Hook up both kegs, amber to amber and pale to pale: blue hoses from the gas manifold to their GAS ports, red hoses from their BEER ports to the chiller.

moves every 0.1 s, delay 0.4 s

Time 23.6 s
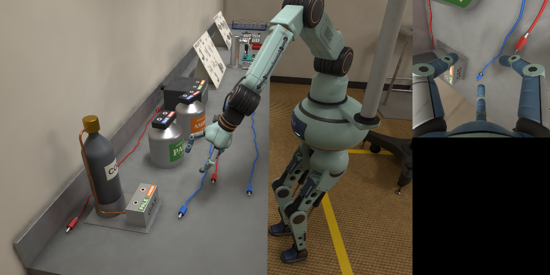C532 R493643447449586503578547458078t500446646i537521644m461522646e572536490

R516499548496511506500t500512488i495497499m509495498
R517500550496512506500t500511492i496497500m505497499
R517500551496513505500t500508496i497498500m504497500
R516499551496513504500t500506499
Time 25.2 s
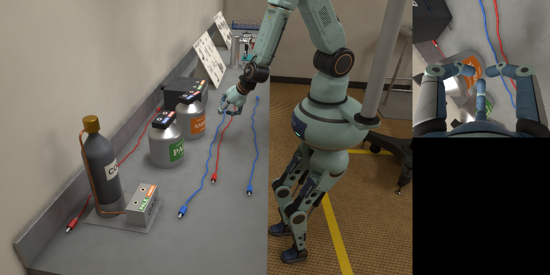C532 R517645538458583536521547415021t500480632i515509631m485509631e576514525

R503509558509516491500
R503511556509515493500
R503513553508513494500
R503516543507510496500
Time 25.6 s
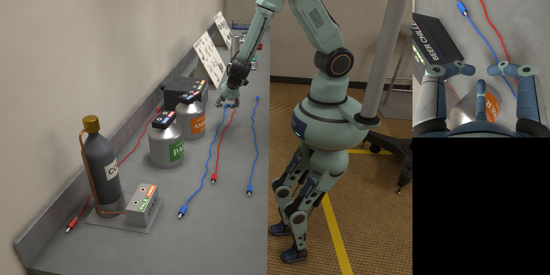C532 R519648563484584551506552415025t500480633i518510632m482510632e569518533

R503518533506507498500
R501517520504504500500
R500514511503502500500
R500510506
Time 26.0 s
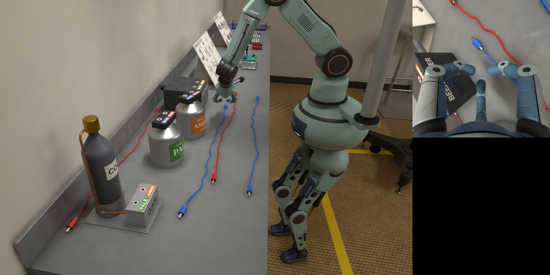C532 R522653587504579561495561421025t500480633i518510632m482510632e560526543

R501507503
R500504502
R500503501
hold
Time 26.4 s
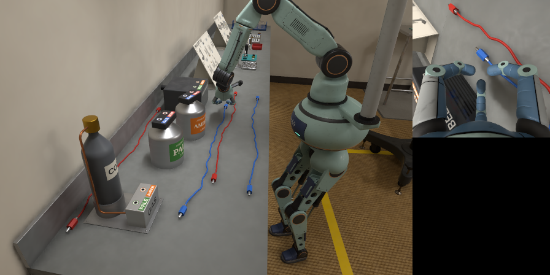C532 R522659596509575565491566425025t500480633i518510632m482510632e553534548

hold
hold
R501506504500501501500t500502499i498499499m502499499
R503513508500503501500t500506497i493496496m507496496
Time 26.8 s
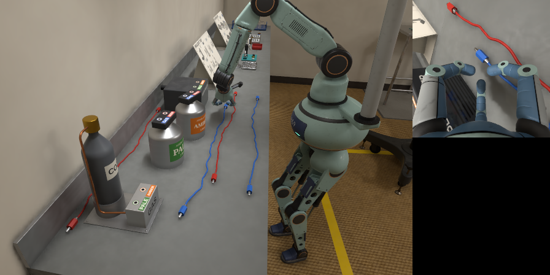C532 R523661596509575565491566425025t500480633i518510632m482510632e552536549

R504518511500504500500t500503499i497498499m503498499
R504519512500504500500t500506497i493496496m507496496
R504518511499503501500t500498501i503502502m498502502
R503515508
R502511505t500496502
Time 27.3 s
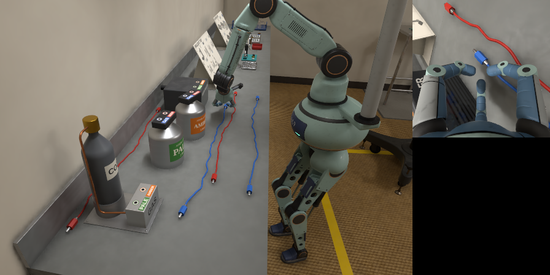C532 R523664598509575565489566425021t500482632i516509631m484509632e551538550

R501508503i502501502
R501505505
R502505508t500505500i497499501m503499501
R502505509t500500501i496500501
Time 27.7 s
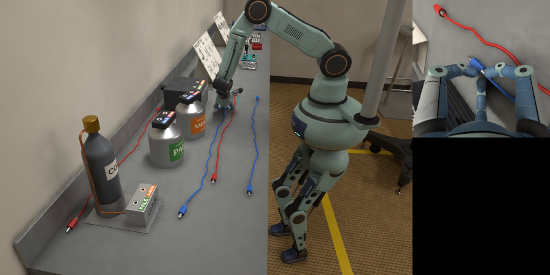C532 R525672603512576564485565425017t500483631i514508631m486508631e547544554

R502506509i496500501m503499501
Rt500500501i497500499m502500499
R501508504t500503499i496500497m504499497
R501508503
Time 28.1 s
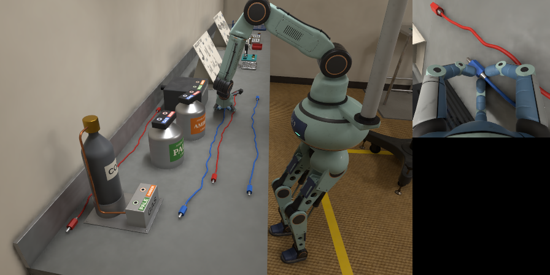C532 R525673604511576564485565425018t500482631i515507632m485508631e547545556

hold
R501504503i496500498
R501500502t500504499i495499497m505499497
R501495502
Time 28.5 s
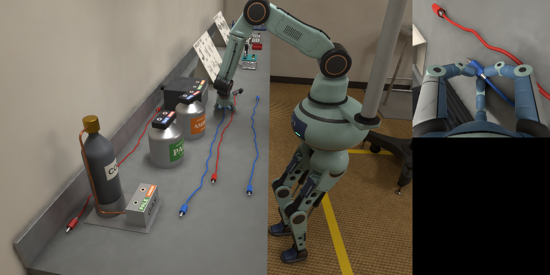C532 R525673606511576564485565425016t500482631i514506632m486506632e547545557

R500490501t500504499i494497496m507497496
R500484500i493496496m507496495
R500480500t500504499i492496495m508495495
R500477500t500504498i491496494m509495494
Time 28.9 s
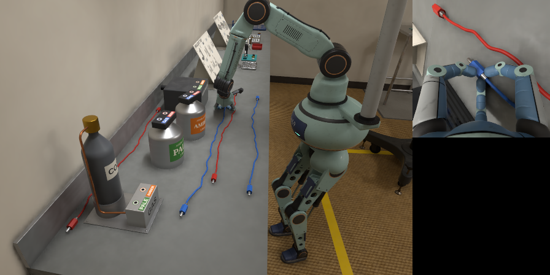C532 R525673606512576564485565425016t500483631i514507632m486507632e547545557

R500477500t500505497i490496494
R500479500t500506497i490496493m510495493
R500483500t500506496i489495492m511495492
R500489500i488495492m512495491
